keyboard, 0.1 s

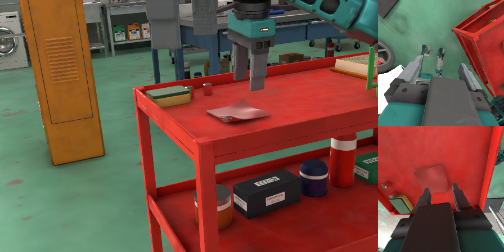R 106 186 788, -4 99 13, 36 14 -92, 56. L -5 48 453, 0 100 0, 40 0 92, 94. Camera 1094, -2 33 94, 100 7 0

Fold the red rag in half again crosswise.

R> r3 w1 k2 l1
